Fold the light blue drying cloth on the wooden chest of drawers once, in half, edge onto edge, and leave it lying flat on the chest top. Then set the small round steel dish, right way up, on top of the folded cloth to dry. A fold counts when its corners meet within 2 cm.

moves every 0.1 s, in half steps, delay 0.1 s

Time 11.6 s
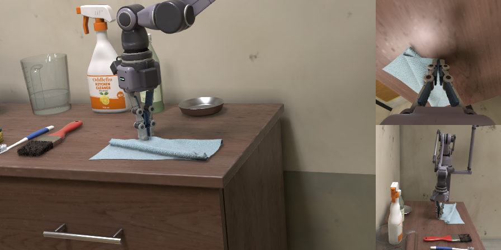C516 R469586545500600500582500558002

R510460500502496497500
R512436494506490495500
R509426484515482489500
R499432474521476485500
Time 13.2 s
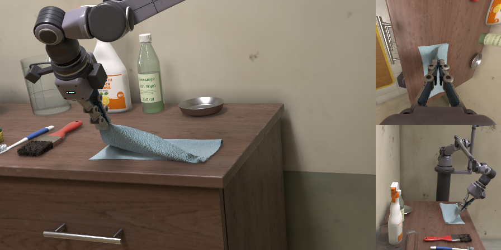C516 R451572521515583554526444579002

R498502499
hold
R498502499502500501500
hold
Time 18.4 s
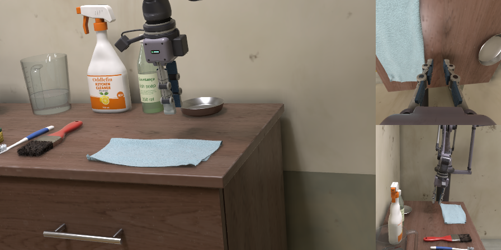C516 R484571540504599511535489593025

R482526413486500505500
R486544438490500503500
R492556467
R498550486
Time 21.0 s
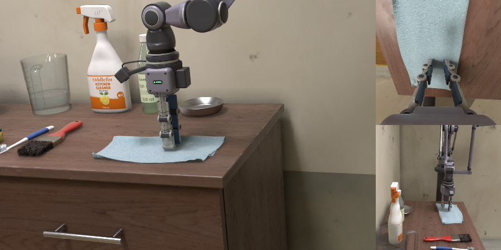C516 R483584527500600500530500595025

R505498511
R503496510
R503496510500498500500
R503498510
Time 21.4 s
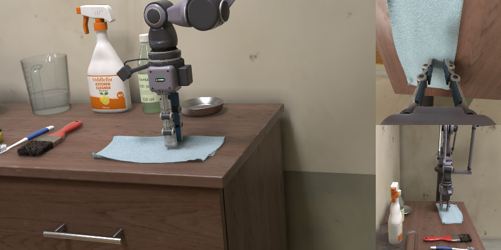C516 R484584530500600500529501596025

R504500505
R502500501
hold
hold
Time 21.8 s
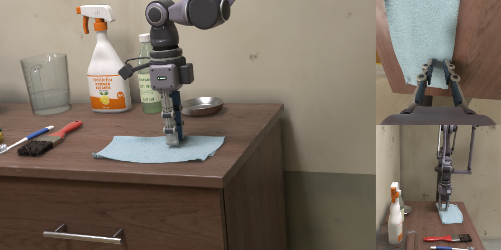C516 R485584531500600500529501596025

R499500484
R499500470
R503502468
R509506477
R511506491
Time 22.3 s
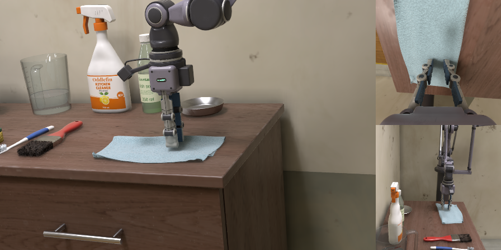C516 R485584525500600500529500596025

R512504504
R511502515
R509500521
R508500523
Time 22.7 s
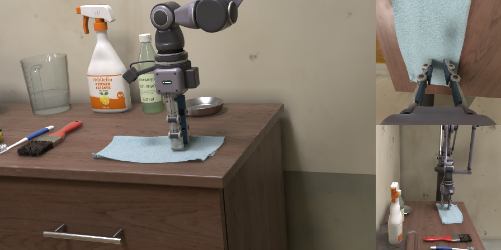C516 R487585526500600500529500596025

R508500523
R507500525
R507500525
R506500522
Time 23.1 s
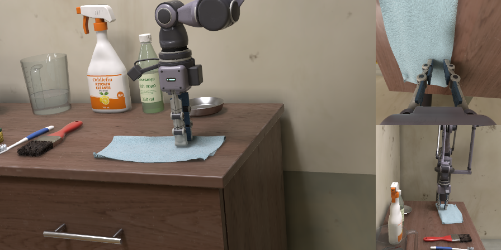C516 R489585531500600499529501596024

R507500517
R505500511
hold
hold
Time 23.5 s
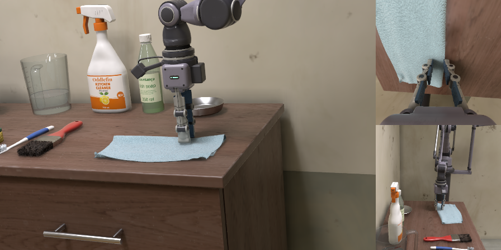C516 R490585535500600499529501596025

R511500495
R523500492
R527500493
R527500493
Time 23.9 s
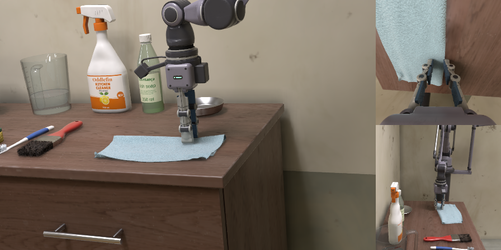C516 R494585534500600500529500596025

R529502491
R529500494
R530500497
R529500501
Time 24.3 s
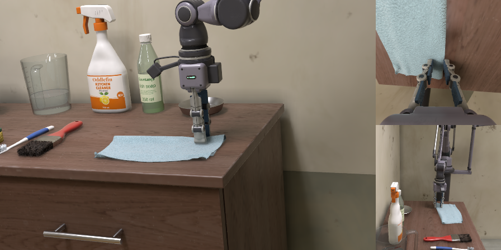C516 R499585533500600500529500596024

R526500509
R522500514
R518500520
R514500525
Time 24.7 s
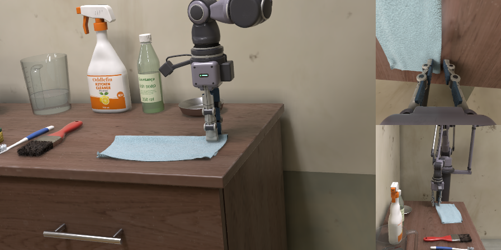C516 R505585534500600500529501596024

R513500527
R510500524
R507500515
R502500504
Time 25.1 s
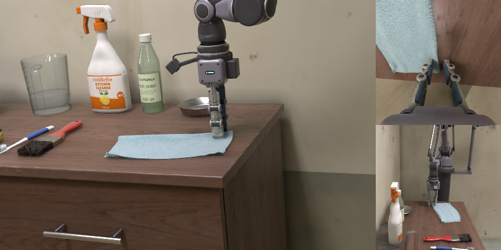C516 R508585540500600499529501596024

hold
hold
R485480489501496498500
R469464478501494498500
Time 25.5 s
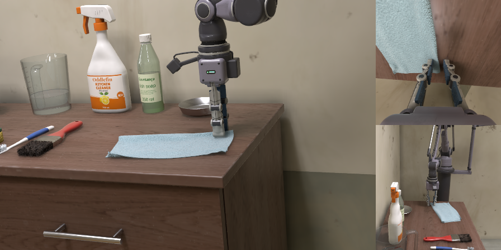C516 R507583540500600500527500596025

R450474464500488500500
R437492454500484500500
R431504452500484500500
R435512460499486502500
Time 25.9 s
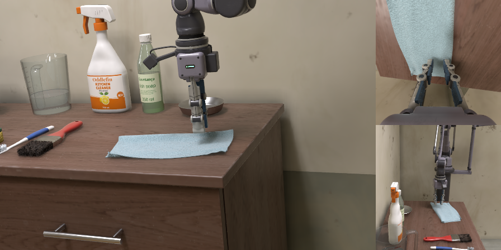C516 R496580531501600500519500598025

R456522486
R482528512
R497518525
R502506528
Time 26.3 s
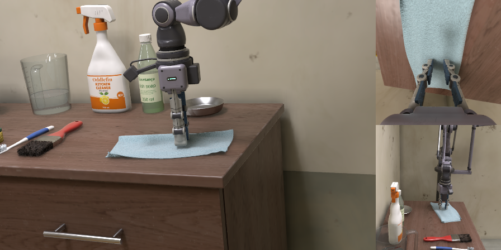C516 R488585531500600499514500599025

R504500528
R504500528
R504500528
R504500528
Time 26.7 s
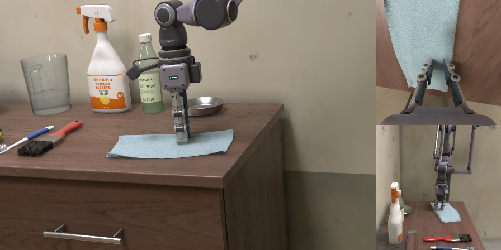C516 R489585536500600499514501599024

R504500525
R504500522
R502500514
hold
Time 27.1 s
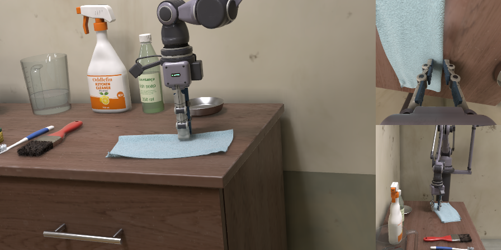C516 R490585542500600499514501599025

hold
R509484484
R522472469
R537480455
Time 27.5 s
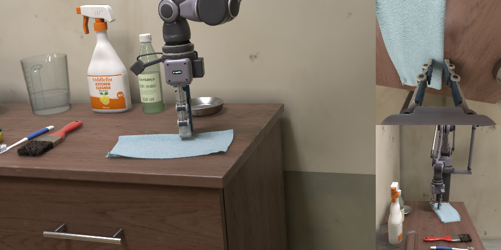C516 R491582539500600499514501599025

R546494450
R549502449
R549508456
R538516478
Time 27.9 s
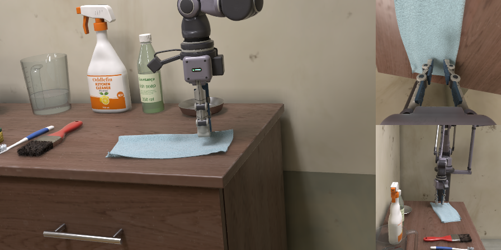C516 R501581529500600500514500599025

R523518502
R512512521
R507504527
R504500528
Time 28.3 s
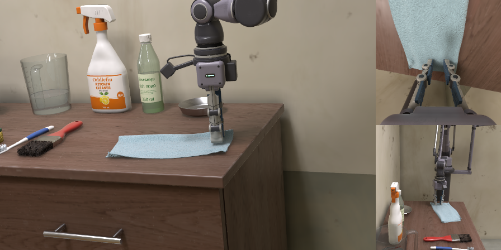C516 R506584530500600500514501599025

R503500527
R503500527
R504500528
R504500528
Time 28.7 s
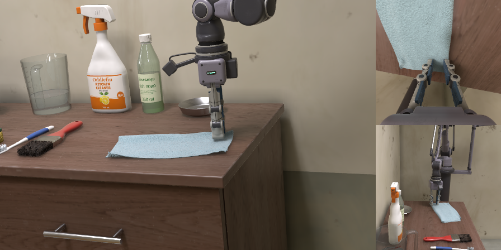C516 R507584536500600499514501599024

R504500525
R502500514
R499500504
hold
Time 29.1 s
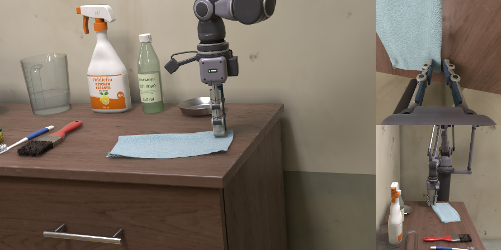C516 R507584540500600499514501599025

R500500500
R500496500503500500500
R495474511506500499500
R488452526508500499500
R476452557518504496500
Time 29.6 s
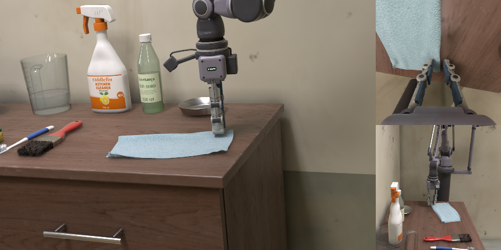C516 R507582541500600501514499599025

R465462583528506496500
R458472596534506495500
R460476597534506495500
R464480587528504496500
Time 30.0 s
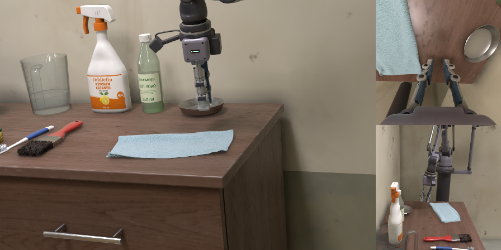C516 R500573557504598519517480596025

R472486573522504496500
R483492544
R494498515504500501500
hold
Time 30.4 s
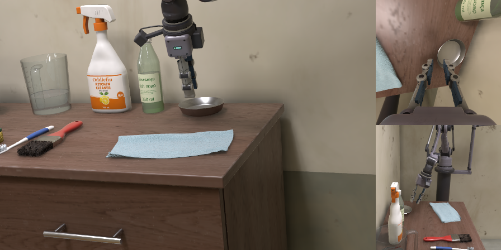C516 R494569573508594534519465592025

hold
hold
hold
hold
R506518505
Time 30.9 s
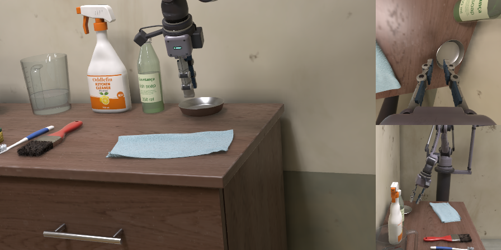C516 R494569573507594535519465592025

R513538509
R515548513
R512550514
R508542513
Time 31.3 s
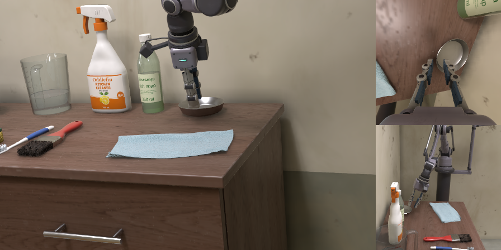C516 R496579575507594535519465592025

R505530511
R501516506
hold
R500500500
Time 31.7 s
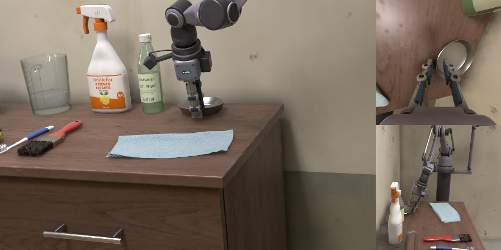C516 R497583577507594535519465592024

hold
R500500500501500498476
hold
hold
hold
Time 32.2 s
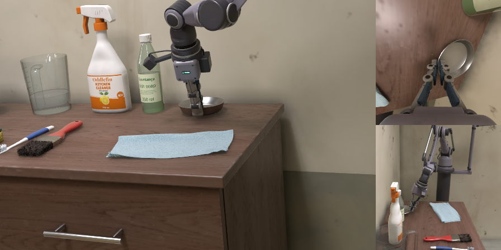C516 R497583577508593535519464591004

R500494500
R500472497
R497450488
R486448458
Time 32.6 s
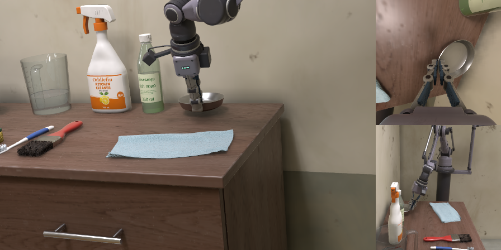C516 R497579576508593535519464591004

R477460426
R470476409
R470492405
R470498402
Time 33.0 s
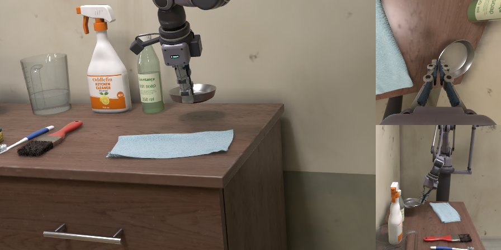C516 R491572560508593535519464591004

R470500402
R470500402
R470500402499500502500
R470502402
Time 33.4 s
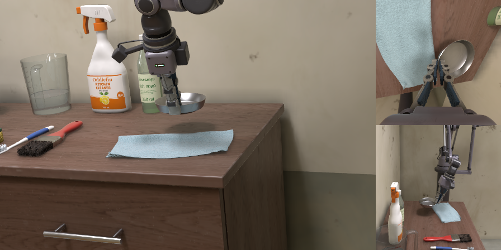C516 R485572538508593536519464591004

R471508407
R476528424
R483544445
R491546471
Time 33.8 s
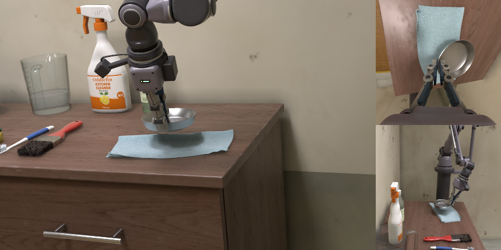C516 R479576519507593535519464591004

R497538490
R500522500
hold
hold
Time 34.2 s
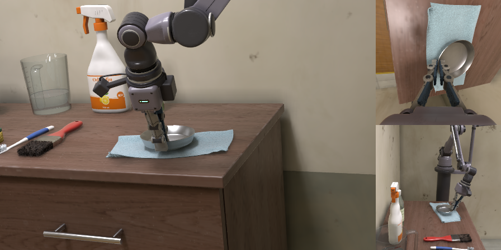C516 R479583517507593535519464591004

hold
R500500500
R500500500500500500518
hold
hold
